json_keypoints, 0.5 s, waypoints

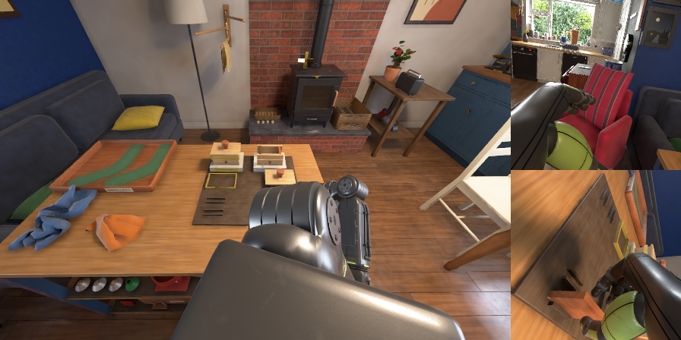R 23 -542 75, 14 -49 -86, 96 26 1, 16, tips 15 25 124, 15 68 125, 7 44 74, -10 40 66, -21 39 59. L 488 222 338, 71 -42 -56, -67 -64 -38, 96, tips 15 12 123, 21 -106 124, 4 -106 125, -13 -107 122, -28 -104 102. Base. Head -71 43. Camera 46 -79 642, 23 -69 -68, -95 -32 0
{"right": {"points": [5.9, -483.6, 178.2, 5.7, -546.7, 74.5, 40.2, -537.3, 74.9], "thumb": [14.6, 25.1, 124.1], "index": [15.2, 68.1, 125.2], "middle": [6.5, 43.5, 74.0], "ring": [-9.5, 39.7, 66.4], "little": [-21.2, 38.7, 59.2]}, "left": {"points": [402.3, 272.2, 404.9, 448.9, 184.5, 315.9, 526.9, 258.6, 359.5], "thumb": [15.0, 12.0, 123.1], "index": [21.1, -105.6, 124.2], "middle": [4.0, -106.2, 125.3], "ring": [-12.6, -106.9, 121.5], "little": [-28.2, -104.4, 102.2]}, "base": [0.0, 0.0, 0.000], "head": [-1.245, 0.753]}

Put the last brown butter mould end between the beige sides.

{"right": {"points": [7.0, -484.3, 176.3, 8.3, -546.5, 72.6, 37.1, -539.1, 72.8], "thumb": [15.6, 29.1, 124.1], "index": [15.2, 64.1, 125.2], "middle": [6.5, 43.7, 74.1], "ring": [-9.6, 39.7, 66.5], "little": [-20.7, 39.6, 59.2]}, "left": {"points": [401.9, 272.0, 405.2, 448.5, 184.3, 316.3, 526.5, 258.4, 359.7]}, "base": [0.0, -0.2, 0.001]}
